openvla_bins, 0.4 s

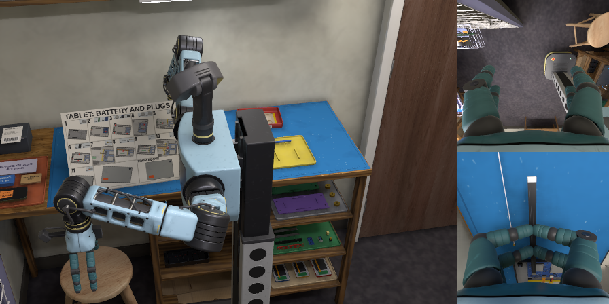R -225 -111 2465, -1 81 59, 18 58 -80, 0, tips 19 -6 108, 19 6 108, -19 7 108, -19 -6 109. L -343 275 1384, -1 81 59, -16 -58 80, 112, tips 19 66 131, 19 -66 131, -19 -66 131, -19 66 131. Base. Camera 2227, 1 -81 -59

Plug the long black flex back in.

105 131 124 128 128 128 0 128 128 128 128 128 128 128 128 128 128 128 128 128 128 128 128 128 128 255 128 128 128 128 128 128 128 128 128 128 128 128 128 128 128
